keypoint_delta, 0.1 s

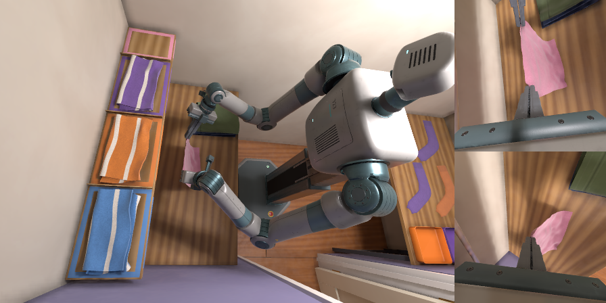R -21 979 437, -42 79 -45, 88 47 -1, 2. L -23 979 239, -38 88 29, 91 40 -1, 2. Base. Camera 1202, 16 92 35, 98 -17 0

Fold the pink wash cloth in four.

R488481501494496500485493500 L490482501484494499493496499 B500500500
